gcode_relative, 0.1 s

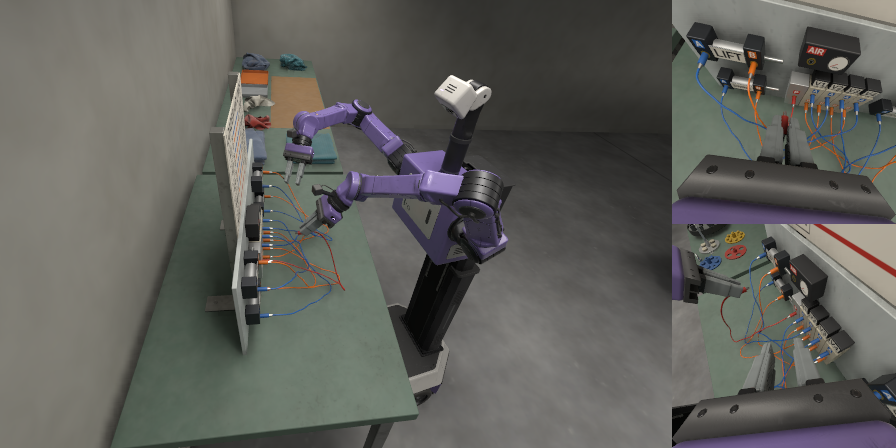R 525 -199 305, 39 64 -66, 85 -52 0, 28. L 538 14 265, 67 -13 -73, -20 -98 -1, 10. Base. Camera 771 780 954, -31 -71 -64, -94 33 8

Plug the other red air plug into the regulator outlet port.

T2 G91 G1 X14.9 Y-8.9 Z-1.8 A-0.4 B-1.0 C-0.1 S0.0
